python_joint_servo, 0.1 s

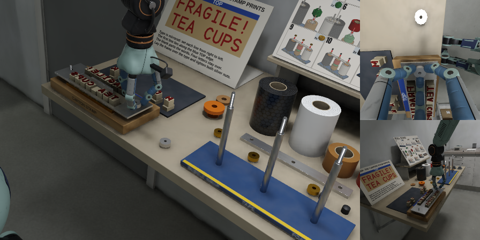R joints 15 14 122 4 35 -167, 362 -100 67, 0 0 -100, -85 52 0, 20, tips 0 -18 146, 16 9 145, -16 9 145. Torso joints 230. Base. Camera -232 -695 589, 66 50 -56, 66 -74 11
arm.servo_j([0.257, 0.242, 2.135, 0.076, 0.603, -2.910])
arm.gripper.move(0.020)
arm.move_thumb(0.000, -0.018, 0.146)
arm.move_index(0.016, 0.009, 0.145)
arm.move_middle(-0.016, 0.009, 0.145)
torso.move(0.230)
base.move(0.000, 0.000, 0.000)

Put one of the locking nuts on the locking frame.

arm.servo_j([0.258, 0.244, 2.135, 0.077, 0.600, -2.693])
arm.gripper.move(0.006)
arm.move_thumb(0.000, -0.007, 0.141)
arm.move_index(0.002, 0.001, 0.138)
arm.move_middle(-0.002, 0.001, 0.137)
